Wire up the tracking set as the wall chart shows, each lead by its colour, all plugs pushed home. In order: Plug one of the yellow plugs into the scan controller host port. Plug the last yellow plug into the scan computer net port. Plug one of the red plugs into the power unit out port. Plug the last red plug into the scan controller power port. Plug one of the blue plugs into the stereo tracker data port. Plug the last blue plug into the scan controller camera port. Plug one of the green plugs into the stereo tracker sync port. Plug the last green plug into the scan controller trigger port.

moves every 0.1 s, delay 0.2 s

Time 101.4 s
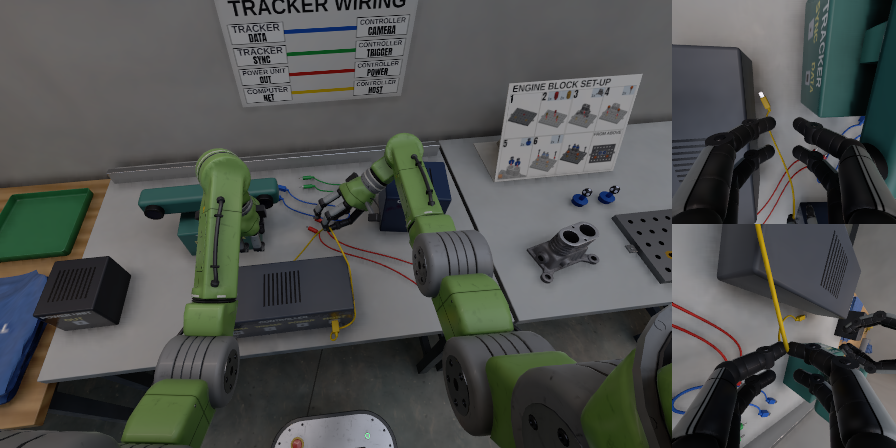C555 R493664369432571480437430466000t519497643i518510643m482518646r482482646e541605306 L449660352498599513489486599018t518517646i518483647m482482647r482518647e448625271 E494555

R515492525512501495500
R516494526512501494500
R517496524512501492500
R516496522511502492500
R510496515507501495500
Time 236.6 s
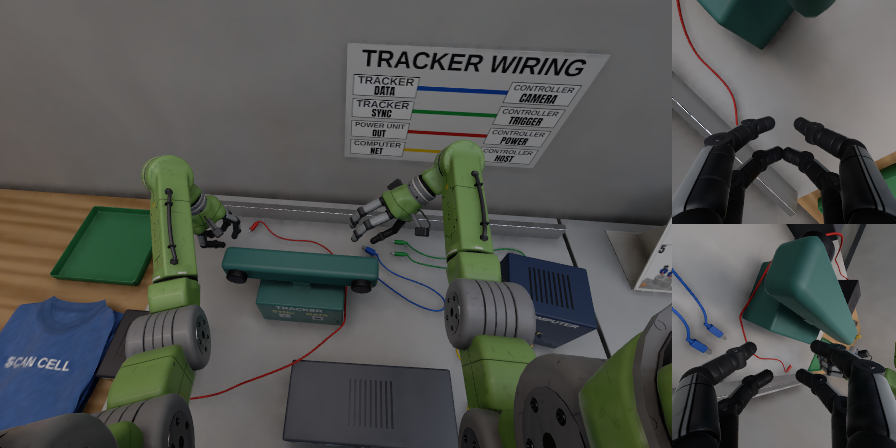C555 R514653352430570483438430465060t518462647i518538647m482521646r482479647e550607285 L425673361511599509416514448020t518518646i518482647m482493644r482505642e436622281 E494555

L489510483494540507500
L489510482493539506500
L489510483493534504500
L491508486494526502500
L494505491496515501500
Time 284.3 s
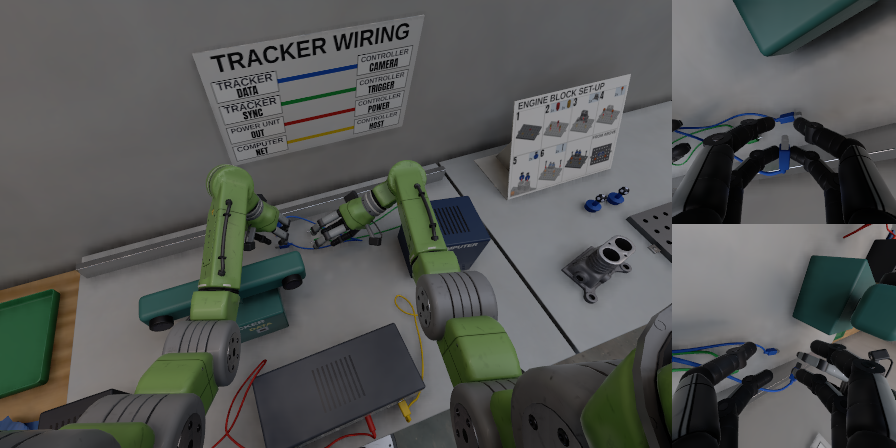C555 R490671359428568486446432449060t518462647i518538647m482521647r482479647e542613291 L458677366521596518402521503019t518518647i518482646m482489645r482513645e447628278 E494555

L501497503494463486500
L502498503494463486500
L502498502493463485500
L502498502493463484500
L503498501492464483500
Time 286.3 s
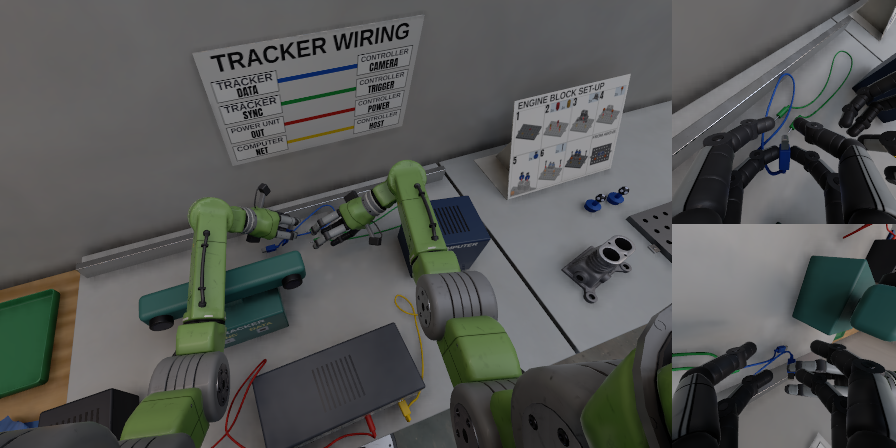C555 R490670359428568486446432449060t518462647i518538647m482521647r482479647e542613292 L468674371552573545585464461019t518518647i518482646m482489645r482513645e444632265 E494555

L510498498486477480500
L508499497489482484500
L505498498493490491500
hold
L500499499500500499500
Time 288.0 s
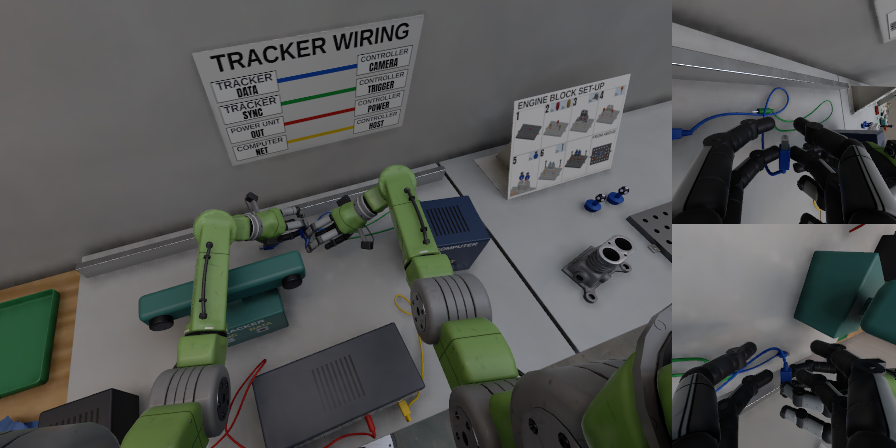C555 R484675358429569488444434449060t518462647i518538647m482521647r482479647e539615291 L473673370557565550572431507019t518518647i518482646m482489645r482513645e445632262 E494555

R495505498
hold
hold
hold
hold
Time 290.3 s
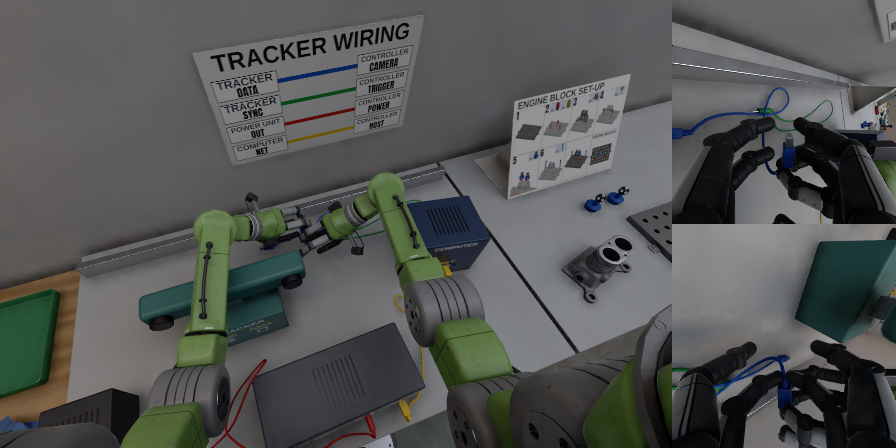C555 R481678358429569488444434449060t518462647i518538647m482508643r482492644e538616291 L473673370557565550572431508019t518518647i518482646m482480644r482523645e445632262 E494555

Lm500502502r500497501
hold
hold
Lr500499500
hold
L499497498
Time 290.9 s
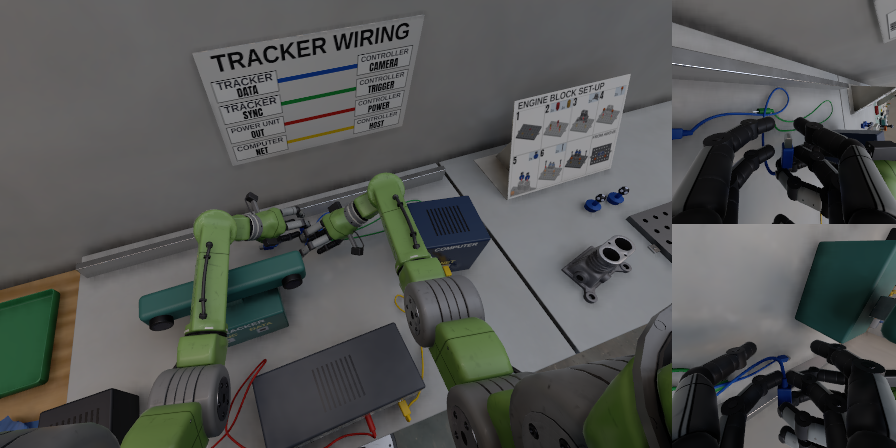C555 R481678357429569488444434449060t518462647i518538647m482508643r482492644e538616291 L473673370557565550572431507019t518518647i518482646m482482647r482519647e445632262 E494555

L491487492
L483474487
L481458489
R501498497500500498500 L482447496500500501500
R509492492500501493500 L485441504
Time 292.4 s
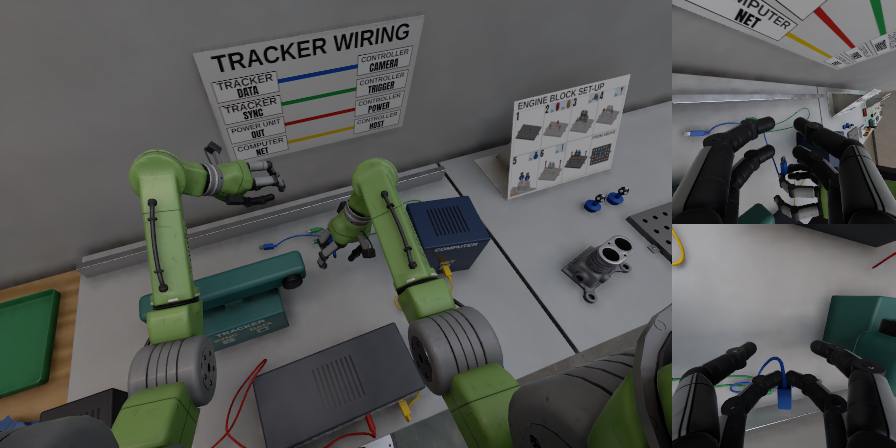C555 R500666343478597492412477459060t518462647i518538647m482508643r482492644e537609273 L462635371557566550573432508019t518518647i518482646m482482647r482518646e441623269 E494555

R520486482500503484500e499499491
R513491488500502491500e499501495
Re499500500
R501499499499500499500
hold
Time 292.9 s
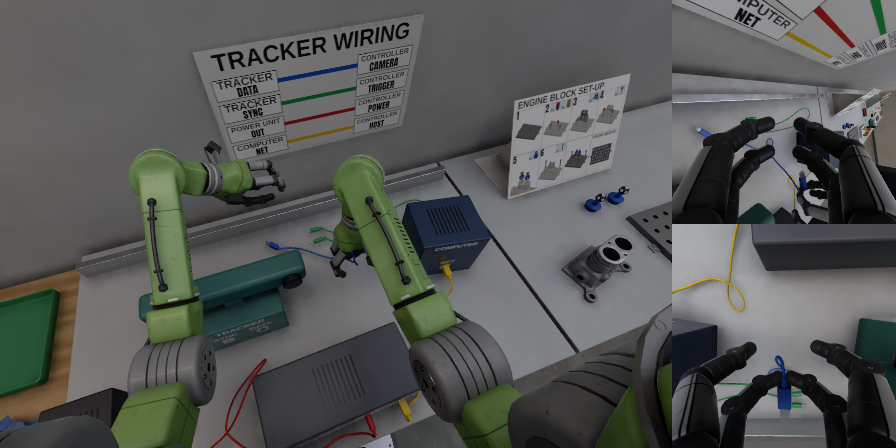C555 R510659336503600495406501465060t518462647i518538647m482508643r482492644e537607268 L462635371557566550573432508019t518518647i518482646m482482647r482518646e441623270 E494555

R501500499
hold
B493504500
B482511500
B468518499
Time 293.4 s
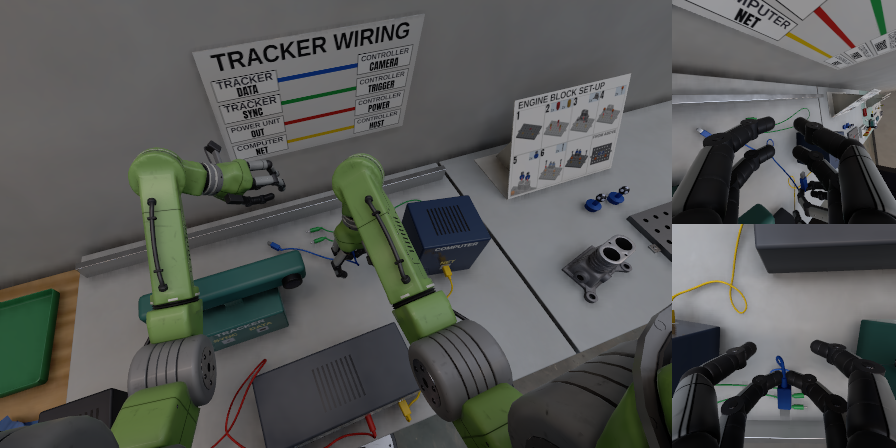C555 R510659335504600494406501465060t518462647i518538647m482508643r482492644e536607268 L462635371557566550573432508019t518518647i518482646m482482647r482518646e440623269 E494555

B458524499
B450529499
B446532500
B446532499
B450529499
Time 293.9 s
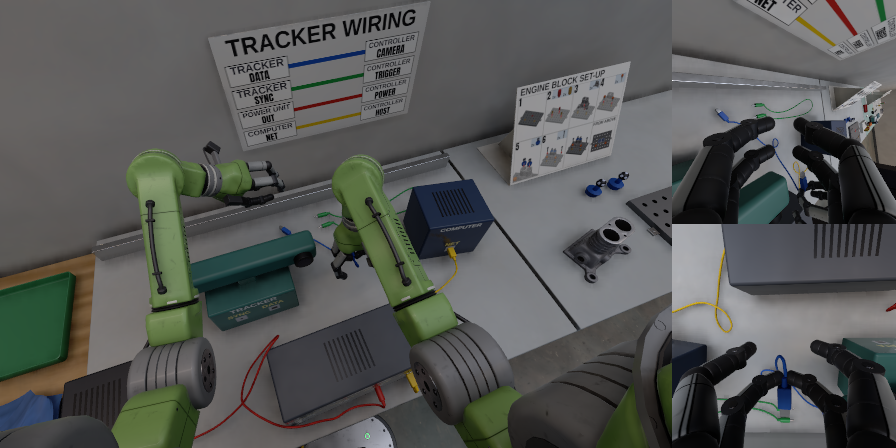C555 R509659334503600494406501465060t518462647i518538647m482508643r482492644e535607264 L462634370556566550573432507019t518518647i518482646m482482647r482518646e439623265 E494555

B458524499
B469518500
B483510500
hold
hold
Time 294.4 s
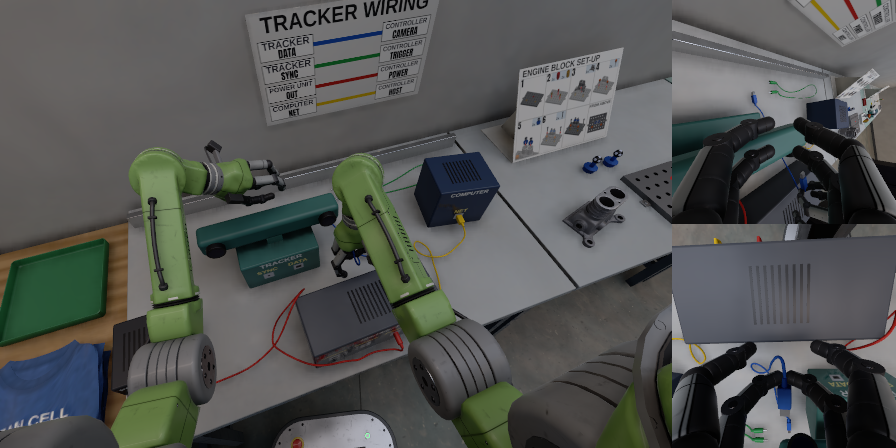C555 R510659337504600494406501465060t518462647i518538647m482508643r482492644e538607270 L462634372557565550572431507019t518518647i518482646m482482647r482518646e442623271 E494555

hold
hold
hold
hold
R499498496
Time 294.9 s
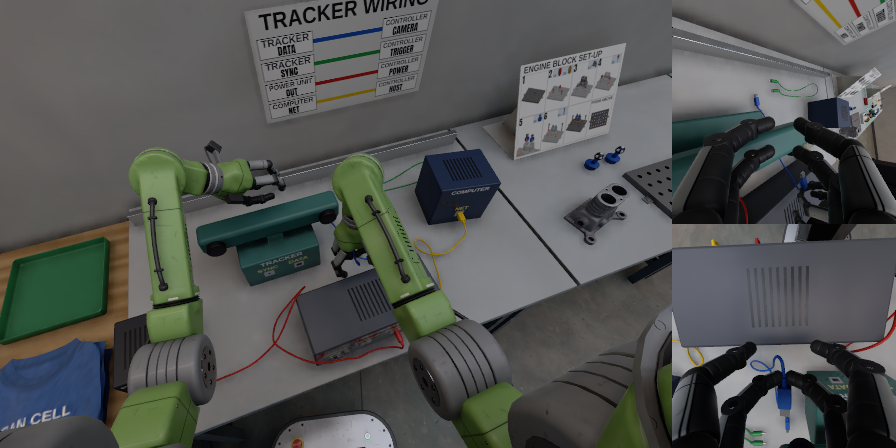C555 R509659335503600493406501465060t518462647i518538647m482508643r482492644e536607267 L462635370556566550573432508019t518518647i518482646m482482647r482518646e440623268 E494555

hold
hold
hold
hold
hold
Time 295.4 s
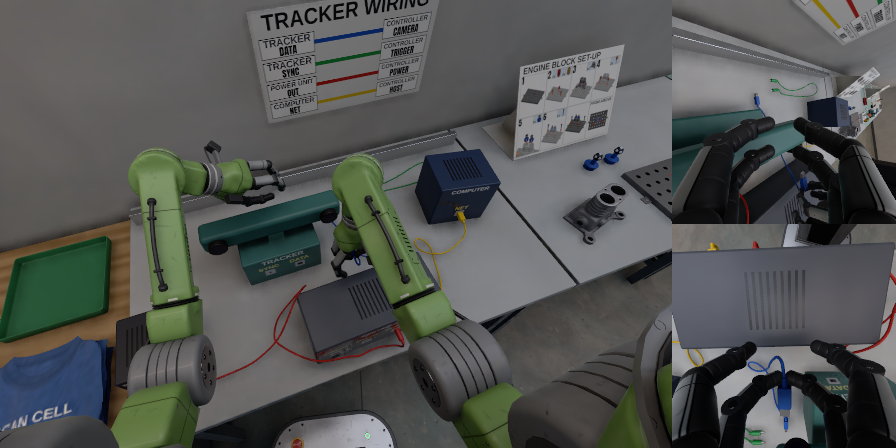C555 R510659336504600494406501465060t518462647i518538647m482508643r482492644e537607269 L462635371557566550573432508019t518518647i518482646m482482647r482518646e441623270 E494555

R488500496
R476502496
R469504496500500499500
R468506497501501498500
R468509497
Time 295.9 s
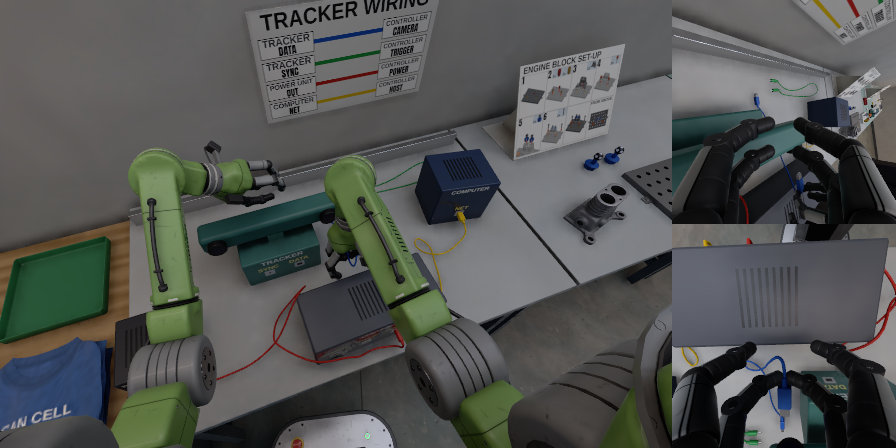C555 R503660335504600494406501465060t518462647i518538647m482508643r482492644e534607271 L462634371556566550573432508019t518518647i518482646m482482647r482518646e441623270 E494555

R470512497501500499500
R472515496
R474518496500500499500
R478522497500501499500
R482525498
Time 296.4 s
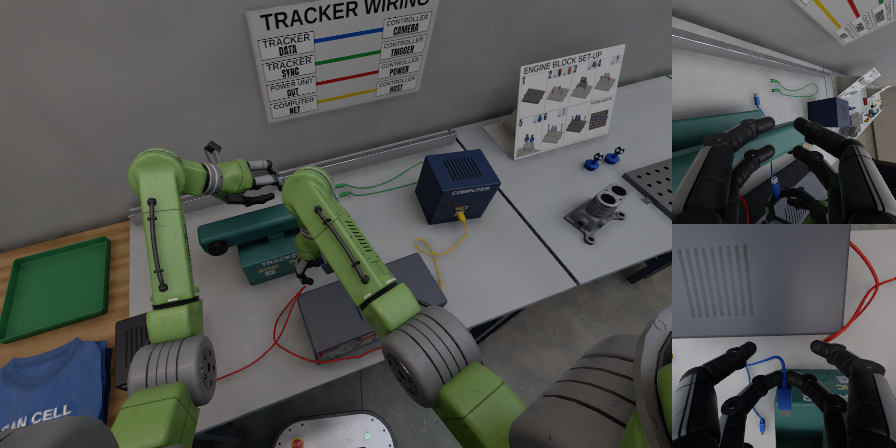C555 R488666333507600494406504465060t518462647i518538647m482508643r482492644e526608274 L462635371556566550573432508019t518518647i518482646m482482647r482518646e441623269 E494555

R488529498501500500500
R493531498
R497530498
R500527499
R501522499
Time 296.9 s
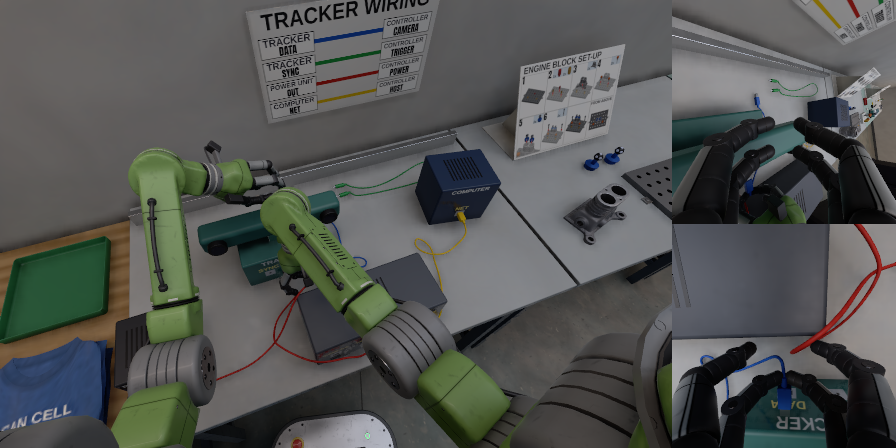C555 R481681333509599494406506466060t518462647i518538647m482508643r482492644e523613276 L462635371556566550573432508019t518518647i518482646m482482647r482518646e441623269 E494555

R501516499
R501507499
R501502499
hold
hold
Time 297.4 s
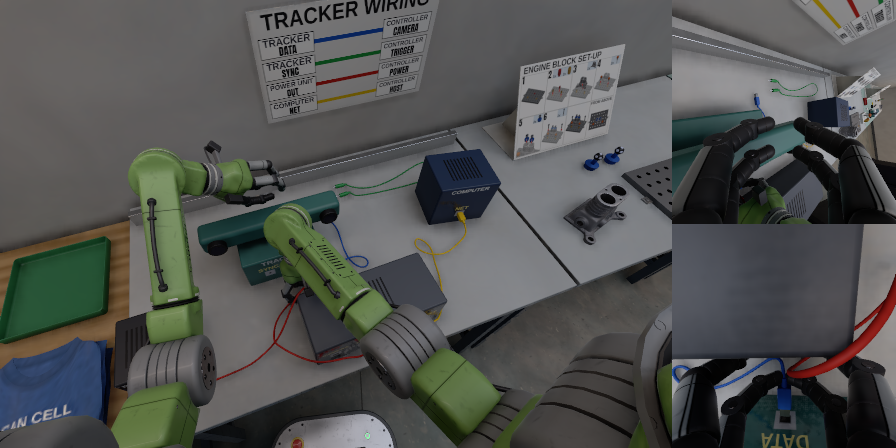C555 R480689333508599494406506466060t518462647i518538647m482508643r482492644e522615276 L462635371557566550573432508019t518518647i518482646m482482647r482518646e441623269 E494555

R501499499
hold
hold
R502499500
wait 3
R500499501
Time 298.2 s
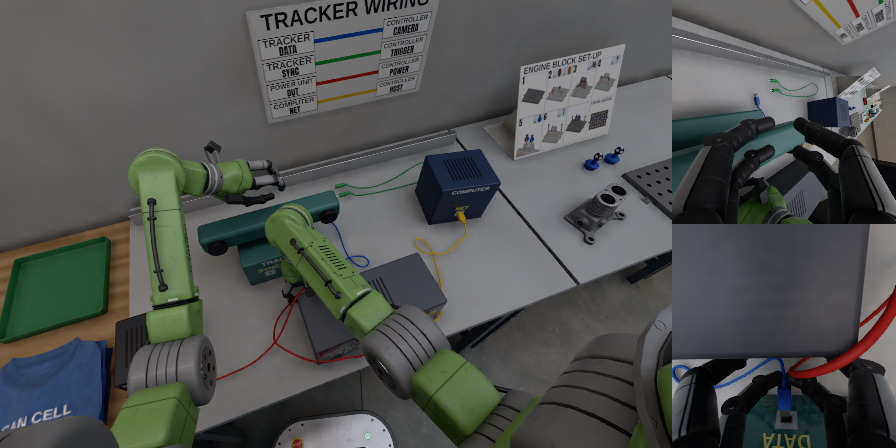C555 R481689333508600494406506466060t518462647i518538647m482508643r482492643e523616276 L462635371557566550573432508019t518518647i518482646m482482647r482518646e441623269 E494555

R499499503499499499500
R498499504
R498499504
R499499503
R500499503
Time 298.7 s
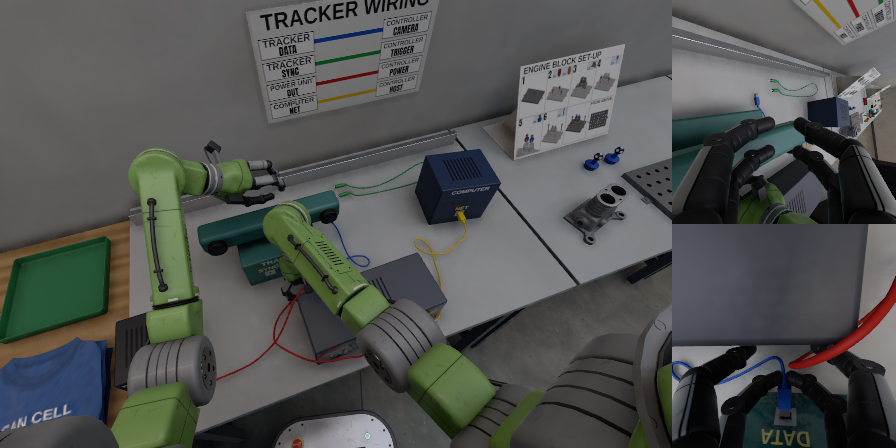C555 R480689335509599493407506465060t518462647i518538647m482508643r482492643e521615278 L462635371557566550573432508019t518518647i518482646m482482647r482518646e441623269 E494555

R499499503
R499498504
hold
hold
hold
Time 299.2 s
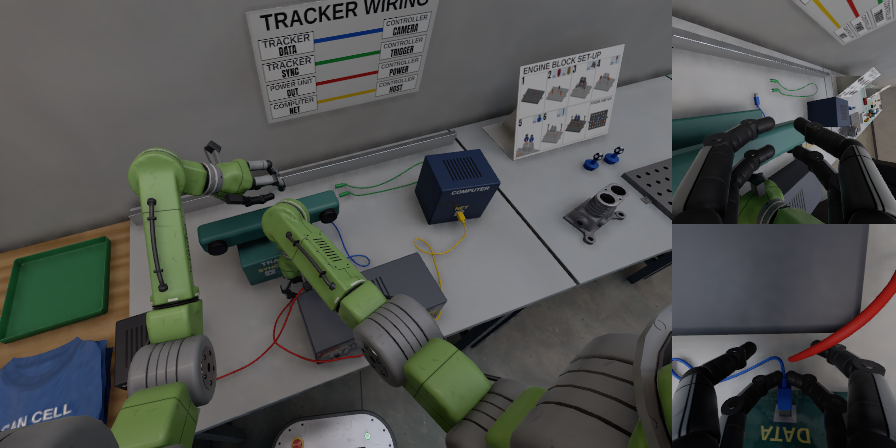C555 R479689337509599493407506465060t518462647i518538647m482508643r482492643e520614280 L462634371556566550573432508019t518518647i518482646m482482647r482518646e441623270 E494555

hold
R499498503
R498498505
R497497507
R497496508
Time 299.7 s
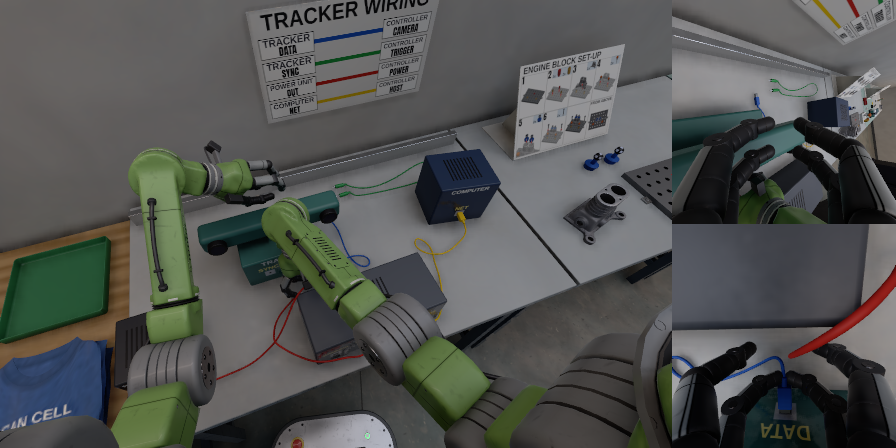C555 R479689337510599493407506465060t518462647i518538647m482508643r482492643e519614281 L462634371556566550573432508019t518518647i518482646m482482647r482518646e441623270 E494555

R496495510
R496495511
hold
R497496507
hold
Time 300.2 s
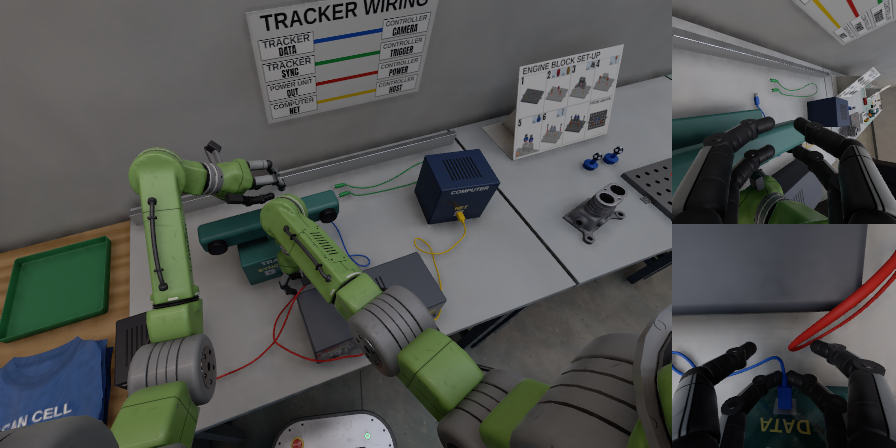C555 R479689339510599492407507464060t518462647i518538647m482508643r482492643e518613284 L462634371556566550573432508019t518518647i518482646m482482647r482518646e441623271 E494555

hold
R498497505
R499498503
R500498500
R501499498
hold
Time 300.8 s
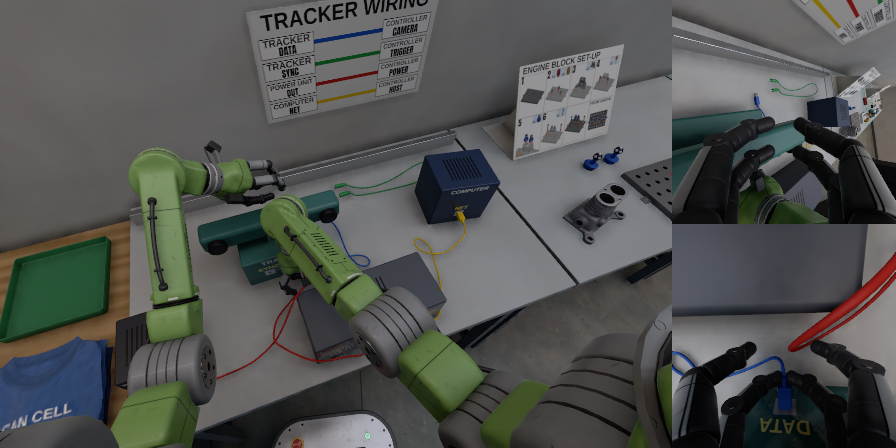C555 R479689338509599493407506465060t518462647i518538647m482508643r482492643e519613282 L462635371557566550573432508019t518518647i518482646m482482647r482518646e441623270 E494555

hold
hold
Rm500508499r500490500
Rr500492499
Rm500508498r500492498
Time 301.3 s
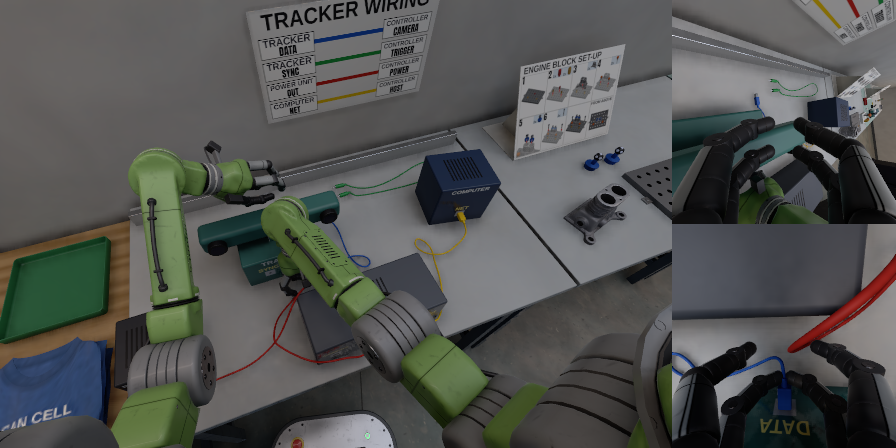C555 R479689338509599493407506465060t518462647i518538647m482509643r482492643e519614281 L462635371557566550573432508019t518518647i518482646m482482647r482518646e441623270 E494555

Rm500509499r500489500
Rm500508502r500491503
Rm500505504r500495504
Rm500501503
Rm500500503r500501502
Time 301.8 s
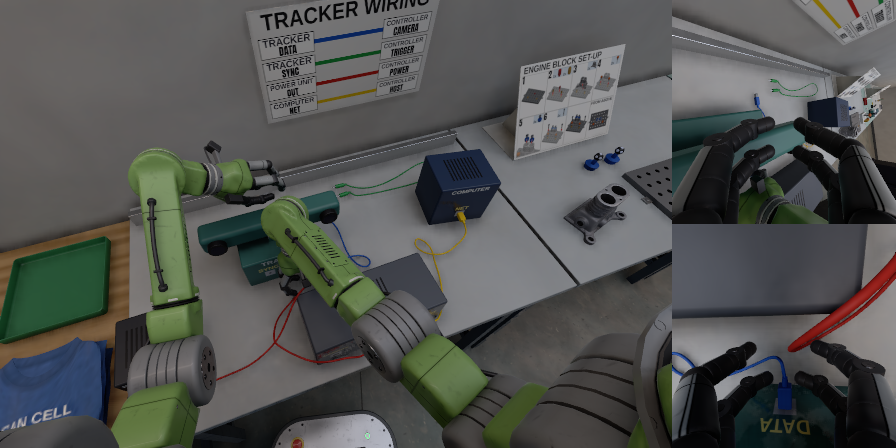C555 R479689338509599493407506465060t518462647i518538647m482522644r482477645e519614281 L462635371557566550573432508019t518518647i518482646m482482647r482518646e441623269 E494555

hold
Rm500500501
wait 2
R502485497501500501500 L492500498497498504500
R504470496501500503500 L483502497494496508500
R505459500503501509500 L478502497491494511500
R505457506504502515500 L478503497489494514500
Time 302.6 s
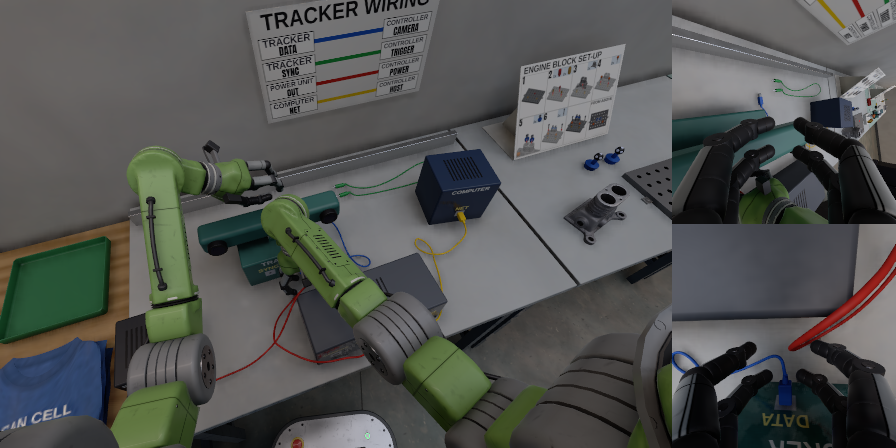C555 R479683337507600495407505465060t518462647i518538647m482522646r482478647e521613279 L458635370552570549576436512019t518518647i518482646m482482647r482518646e441622270 E494555

R504458511505503519500 L479502498489493515500
R504462514504503520500e519501494 L480503498489492516500
R503465515504503519500 L480504498489492516500
R503467514504502519500 L480503499490492516500
R502468514505502519500 L479503498490491516500
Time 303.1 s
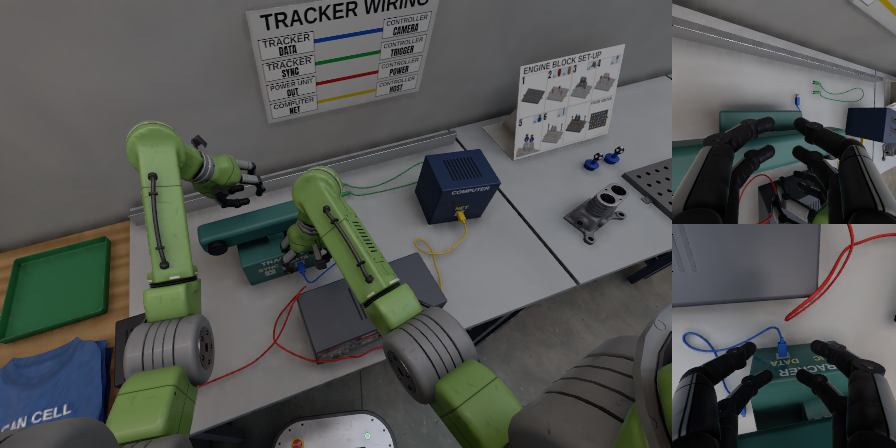C555 R480663343477597503407479468060t518462647i518538647m482522646r482478647e531612274 L446638369526589538586461532019t518518647i518482646m482482647r482518646e441616277 E494555

R502469514505503520500 L478503497491492515500
R502468516504503520500 L479502497493493513500
R503469517504502520500 L482503497495494511500
R503467519504502519500 L489502498497497507500
R502467520504502519500
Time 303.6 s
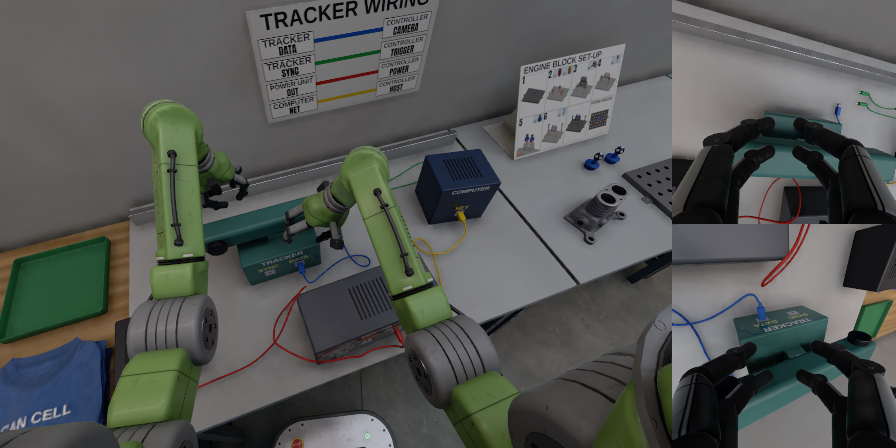C555 R480646352446583512418451469060t518462647i518538647m482522646r482478647e537612273 L434640368500596527587487548019t518518647i518482646m482482647r482518646e443611282 E494555

R501468520503502516500
R501473516502501513500
R501483509
R501494502501500503500
hold
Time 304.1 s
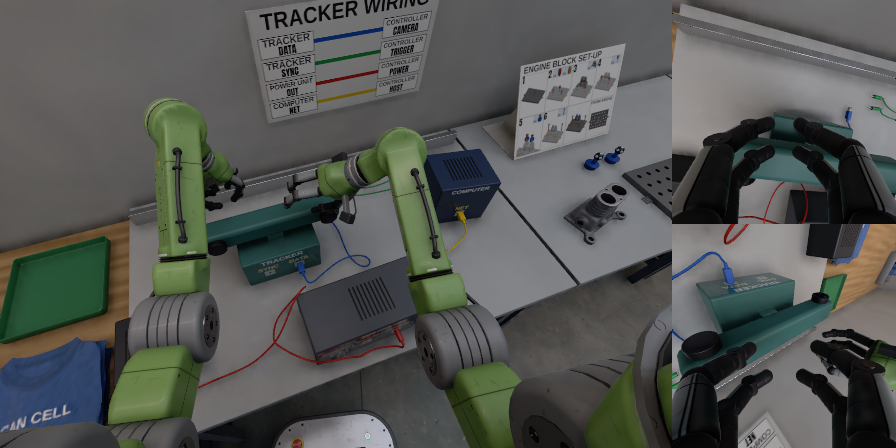C555 R480632361427567516432434469060t518462647i518538647m482522646r482478647e540610277 L433640368497597526587490548019t518518647i518482646m482482647r482518646e443611282 E494555

hold
hold
R500499499
hold
R499499499
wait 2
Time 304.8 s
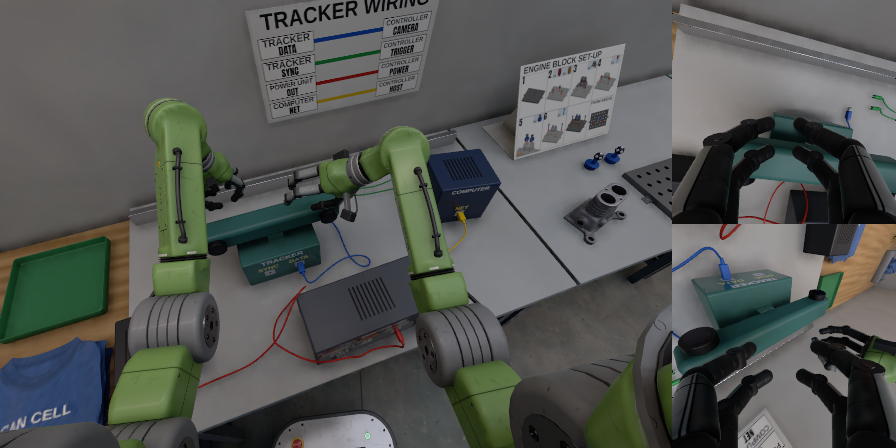C555 R480632361427566517432433468060t518462647i518538647m482522646r482478647e540610277 L433640368497597526587490548019t518518647i518482646m482482647r482518646e443611282 E494555

hold
B502499498
B510495492
B522489483
B533482474
B541477467
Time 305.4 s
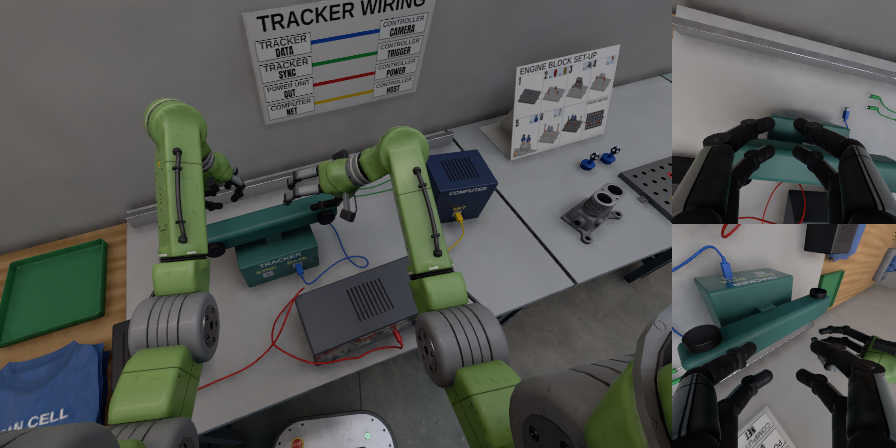C555 R480631362427566517432434468060t518462647i518538647m482522646r482478647e541611280 L434640370498596526587489548019t518518647i518482646m482482647r482518646e444611285 E494555

B546474462
L503500503 B548474461
B546475462
B540478467
B532482473
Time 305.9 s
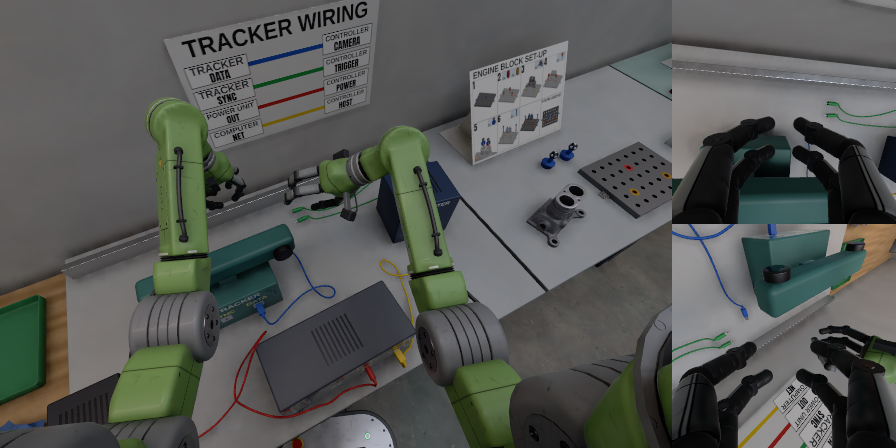C555 R479632360427566516433433469060t518462647i518538647m482522646r482478647e539610275 L433641368497597525587490548019t518518647i518482646m482482647r482518646e442611280 E494555

B522488481
B512494490
hold
hold
hold
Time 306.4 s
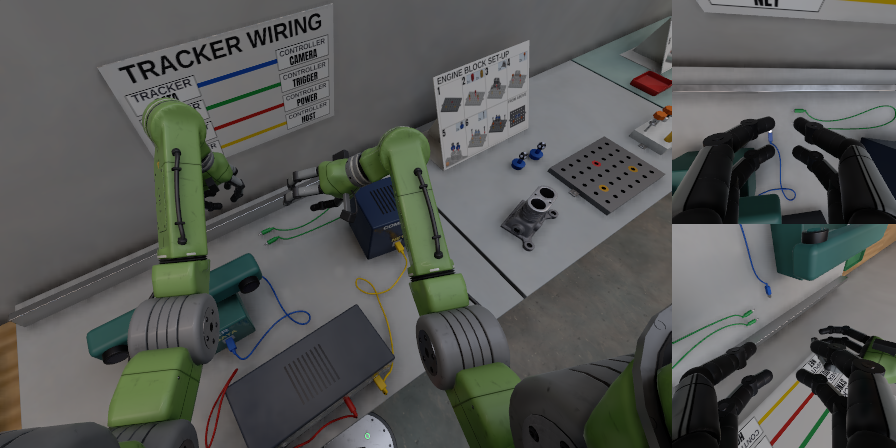C555 R479632360427566517433433468060t518462647i518538647m482522646r482478647e539610275 L433640367497597526587490548019t518518647i518482646m482482647r482518646e442611280 E494555

hold
hold
hold
hold
hold
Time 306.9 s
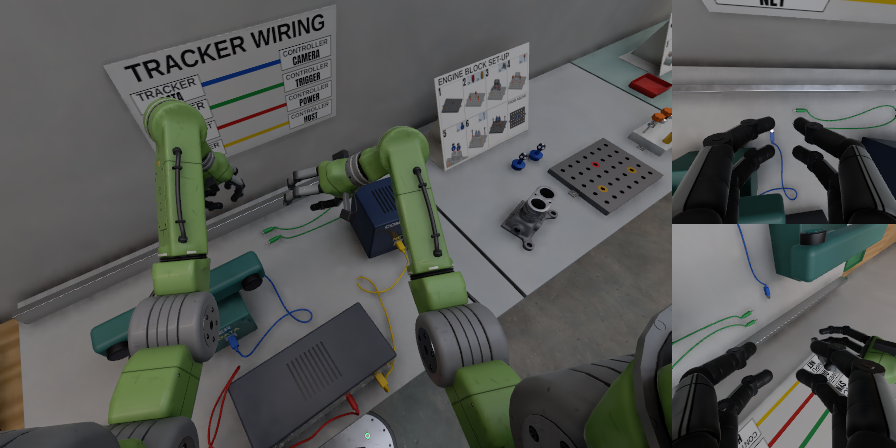C555 R480632361427566517432433468060t518462647i518538647m482522646r482478647e540610277 L433640368497597526587490548019t518518647i518482646m482482647r482518646e443611282 E494555

hold
hold
L501514495498500500500
L502531491496500500500
L503546488493500499500
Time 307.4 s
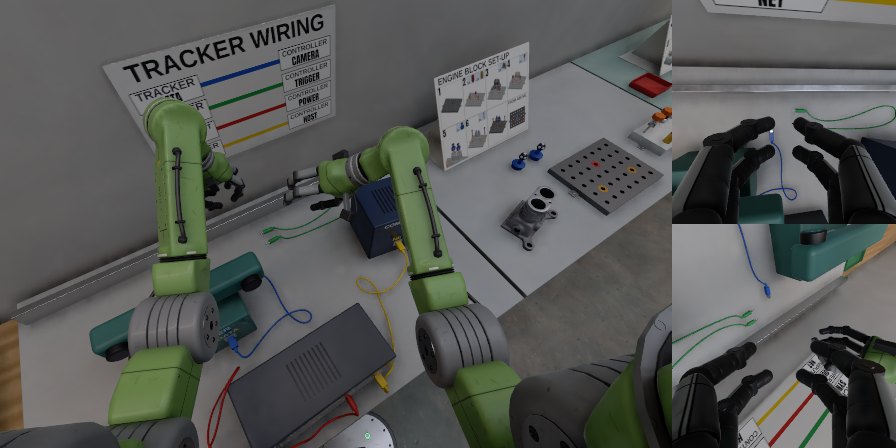C555 R480632361427566517432434468060t518462647i518538647m482522646r482478647e540610277 L433642368497597525587490548019t518518647i518482646m482482647r482518646e443612282 E494555

L503552486491500499500
L502555485490500499500
L503555484490500499500
L503554485490500499500
L503553487491500499500
